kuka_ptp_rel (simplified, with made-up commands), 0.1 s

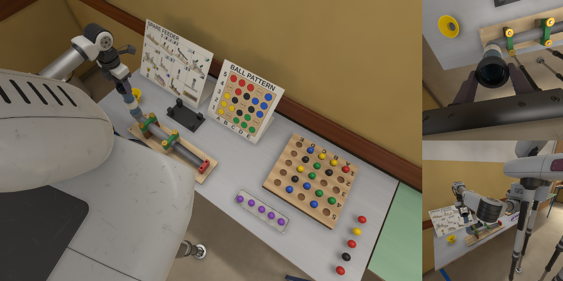R joints -102 106 76 116 70 96 -3, 550 272 1074, -2 1 -100, -25 -97 -1, 55. Torso joints 666. Base. Camera 129 -273 1770, 42 18 -89, 37 -93 -1

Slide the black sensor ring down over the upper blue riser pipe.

PTP_REL {A1 -0.01, A2 -0.06, A3 0.10, A4 0.10, A5 0.09, A6 -0.09, A7 -0.05}
GRIP(44.5)
